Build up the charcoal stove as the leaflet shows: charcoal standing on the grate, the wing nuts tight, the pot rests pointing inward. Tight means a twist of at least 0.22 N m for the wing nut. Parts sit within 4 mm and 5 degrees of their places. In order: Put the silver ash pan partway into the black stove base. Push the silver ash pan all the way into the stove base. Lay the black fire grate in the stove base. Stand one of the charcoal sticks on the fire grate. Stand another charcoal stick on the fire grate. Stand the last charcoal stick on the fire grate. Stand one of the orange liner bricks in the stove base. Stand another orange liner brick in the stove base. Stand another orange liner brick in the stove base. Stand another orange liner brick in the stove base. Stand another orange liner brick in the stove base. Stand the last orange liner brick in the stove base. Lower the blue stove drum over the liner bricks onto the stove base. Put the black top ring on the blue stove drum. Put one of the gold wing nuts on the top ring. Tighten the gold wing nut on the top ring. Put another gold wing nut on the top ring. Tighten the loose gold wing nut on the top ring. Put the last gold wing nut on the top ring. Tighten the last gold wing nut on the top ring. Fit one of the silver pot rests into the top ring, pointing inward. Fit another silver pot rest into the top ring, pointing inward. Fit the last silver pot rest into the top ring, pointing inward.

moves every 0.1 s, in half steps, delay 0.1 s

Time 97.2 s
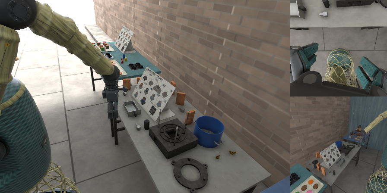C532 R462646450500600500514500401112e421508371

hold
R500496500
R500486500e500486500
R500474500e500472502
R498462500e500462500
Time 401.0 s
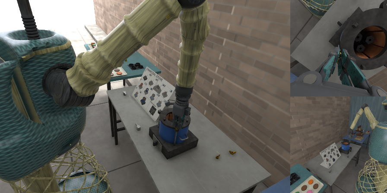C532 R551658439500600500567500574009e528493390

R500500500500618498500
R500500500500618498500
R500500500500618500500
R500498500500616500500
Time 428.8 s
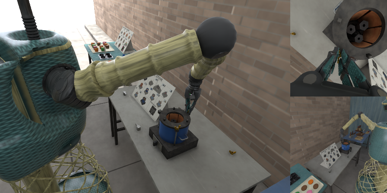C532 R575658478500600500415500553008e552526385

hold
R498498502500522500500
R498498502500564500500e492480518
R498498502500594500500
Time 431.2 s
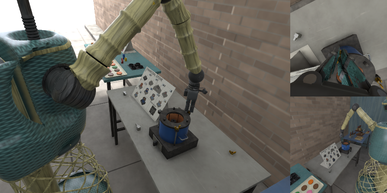C532 R575658478501600500466501406008e516497454

R500498500500618500500
R500500498500618500500
R500500500502616500500
R500500500502612500500
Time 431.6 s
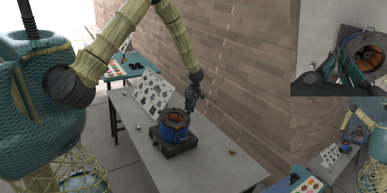C532 R574658478501600500405501468009e507500470

R500500500500572500500
R498500500500526500500
R498500498500504500500
R498500500
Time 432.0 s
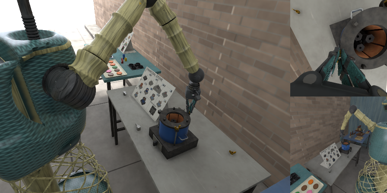C532 R575658478501600501401500511008e501504479

hold
R500498500
hold
hold
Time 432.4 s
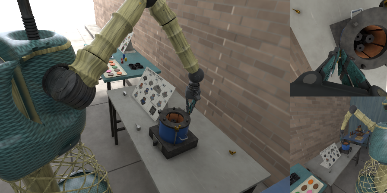C532 R575658478501600501401501511008e501504479

hold
hold
R500500500498450500540
R500500498498400500500
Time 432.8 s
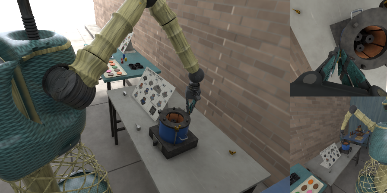C532 R574658478501600500400501496008e502503477

R500498498500384500500
R500498500500384500500
R498498502500382500500
R498498504500382500500
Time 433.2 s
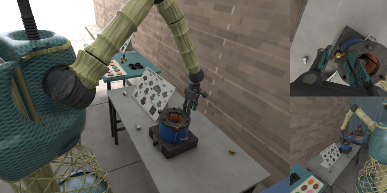C532 R575657477501600500441500419048e512498462

R500500498500382500500
R502500496500384500500
R500500498500384500500
R498500502500384500500
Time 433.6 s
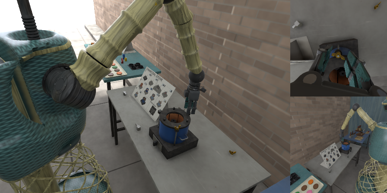C532 R575658477500600500527500404048e521497446

R498498502500384500500
R498498500500384500500e541508425
R500500500500382500500
R500500500500384500500
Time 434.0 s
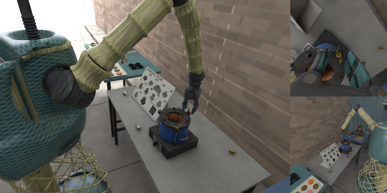C532 R575657477500600500592500461048e530499430

R500500500500384498500
R498500500500384498500
R498498500500384500500
R500498500500384500500
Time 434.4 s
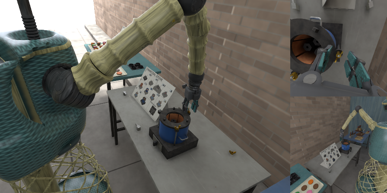C532 R574658477500600500593500537048e536502418

R500500500500384500500e539544423
R498500502500384500500
R498500502500384500500
R498500500500388498500
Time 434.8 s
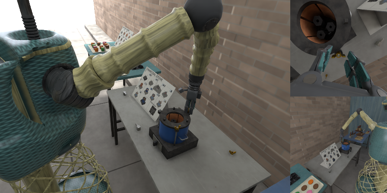C532 R575657478500600500529500596048e544511401

R498500500500392498500e525546446
R498500500500394500500
R500500500500394500500
R500500500500394500500
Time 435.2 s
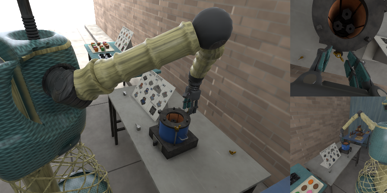C532 R575658477500600500450500586048e550521390

R498500500498418500461e512532472
R498500500500460500500
hold
hold
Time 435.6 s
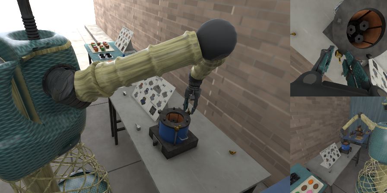C532 R575658477500600500415500553025e552528384

R500498500
hold
R500498500500524500500
R500498500500568500500
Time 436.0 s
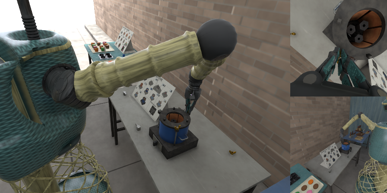C532 R575658477500600501417500555009e552528384

R498498502500598500500
R498498502500608500500e483460542
R498498500500606500500
R500498500500608500500
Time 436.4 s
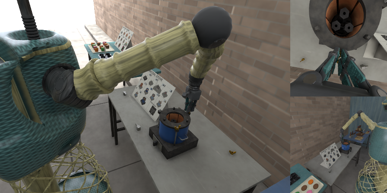C532 R575658477500600501474499597009e549521390

R500498500500612500500e475458556
R498498502500614500500
R498498502500616500500
R498498502500618500500
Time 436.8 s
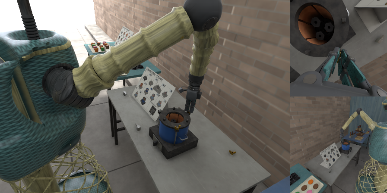C532 R575658477500600501555499583009e544511402

R498500502500618500500
R500498500500616500500
R500498500500618500500
R500500500500618500500
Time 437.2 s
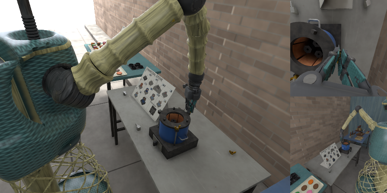C532 R575658478501600501600499509009e536502419

R500500500500618502500
R500500500500618502500e465486566
R498500498500618500500
R498500500498618500500
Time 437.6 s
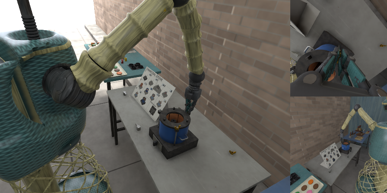C532 R575658477500600501560501420009e525497438

R498500500498616500500
R498500500500616500500
R498500500500616500500
R500500500500616500500
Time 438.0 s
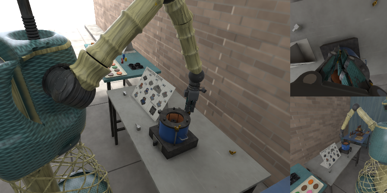C532 R575658477500600501475501403009e517497454

R500500500500616500500
R500500500500618500500e461514565
R500500500500618500500
R500500500500618500500
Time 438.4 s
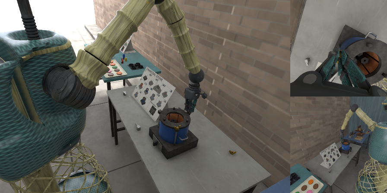C532 R575658477500600501414501449009e510499465

R500498500500610500500
R500500500500568500500
R500500500
R500500502
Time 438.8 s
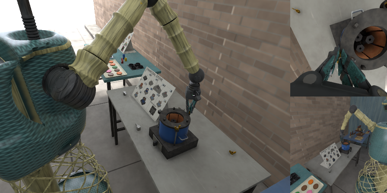C532 R575658477500600501401500511009e503504477

hold
R500500502500492500539
R498500500500450500500
R498500498498406500500
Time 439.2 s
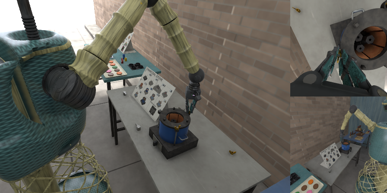C532 R575658478500600501400500503023e502504478

R500500496500386498500
R500498500500382500500
R500498500500382500500
R500498502500384500500
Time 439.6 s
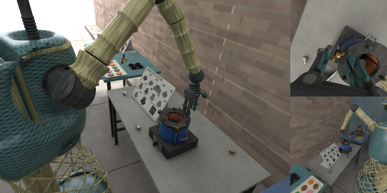C532 R575658477500600500441500420048e513498460

R498500500500382500500
R500500500500382500500
R500498500500384500500
R500498500500386500500
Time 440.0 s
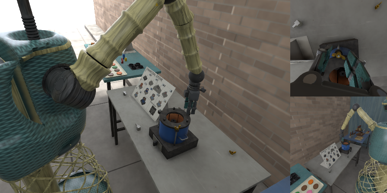C532 R575658477500600500515500401048e519497449

R498500500500382500500
R498500500500392498460
R500500500500434498460
R500498502500476500460
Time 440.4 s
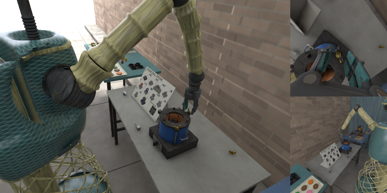C532 R575658477501600501584500446026e528498433

R498498502500496500474
R500498500500502500500
hold
R500498498500508500500
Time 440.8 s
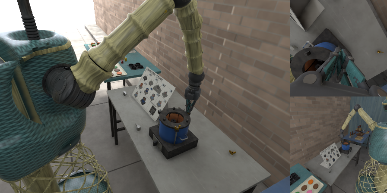C532 R575658478500600500585500448003e528498432

R500498498500540500500
R498498498500574500500
R498498500500590500500
R498498500500586500500
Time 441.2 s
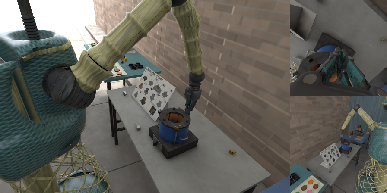C532 R575658477500600501554501416003e525497440

R500498500498556500500
hold
R498498502
hold
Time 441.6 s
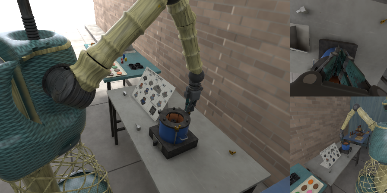C532 R575658477500600500534500406003e522497444

R498498500500504500514
R498498500500504500512
hold
hold
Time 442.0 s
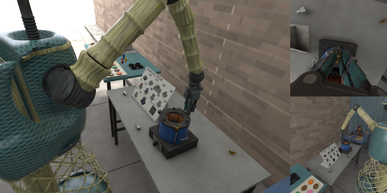C532 R575658478500600500534500406018e522497445

hold
R500500500
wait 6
R500480500500498500500e496488484
R506462498500492500506
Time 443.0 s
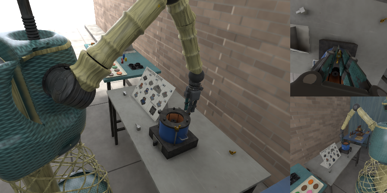C532 R575658477500600500533500406018e522497445

R522458488500474500500
R540470479500452500500
R558494473500434500500
R568518467500424500500
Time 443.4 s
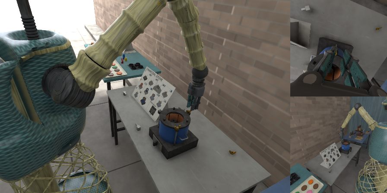C532 R581650474500600500557500418024e526495431

R570534465500420500500
R569542463500422500500
R566546465500424498500
R568548465500422498500
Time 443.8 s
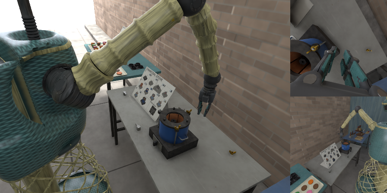C532 R597658467500600500593501464024e541509414

R566546465500422498500
R566548465500422498500
R566546467500422498500
R566544467500424498500
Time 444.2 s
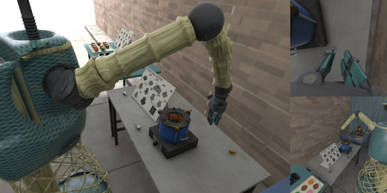C532 R610667460500600500599500515024e550522403

R566546467500422498500
R564548467502422498500
R564546467502422498500
R566544467500424498500
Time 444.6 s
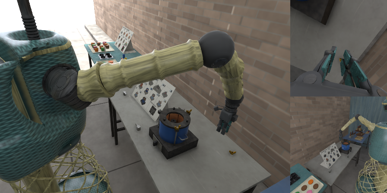C532 R625677452500600500573500568024e558540392

R560542471500428498500
R552538475500436498500
R542534481500448498500
R532530486502460498500
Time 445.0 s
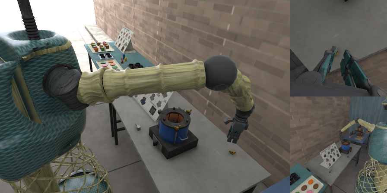C532 R640688444500600500523500597024e563559387

R520524494502474498500
R510516498500486498500
R502508504500494498500
R498502506500498500500
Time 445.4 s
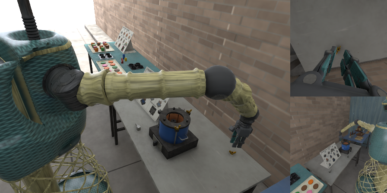C532 R644693442500600500506500600024e564564387

R498498504
hold
hold
hold
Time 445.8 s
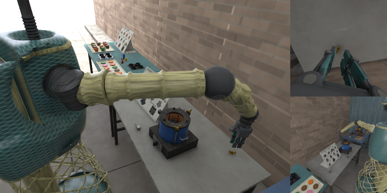C532 R644693443500600500505500600024e564564388

hold
hold
R498496500
R496496498
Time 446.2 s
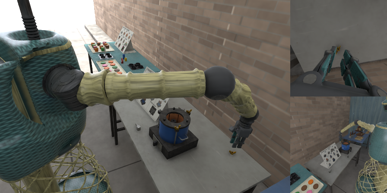C532 R644694443500600500505500600024e564564388

hold
hold
hold
R500518500500518500500
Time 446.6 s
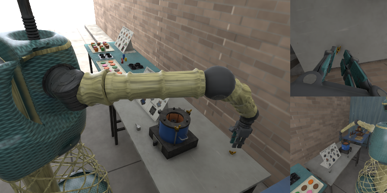C532 R644693442500600500505500600024e564564388

R500540498500534498500e506524516
R500558498500526500500
R502560498500512500500
R500548498
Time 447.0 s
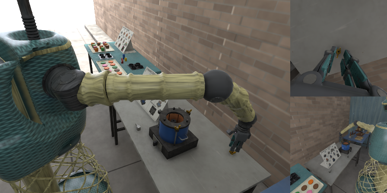C532 R644703442500600500522500597024e565569391

R498528498
R496510500
R498502502
hold
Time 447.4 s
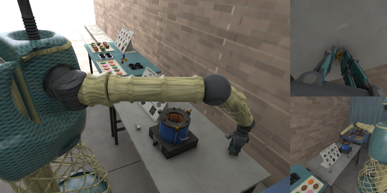C532 R644709442500600500523500597024e565574393

R498500504
hold
R498498500
hold
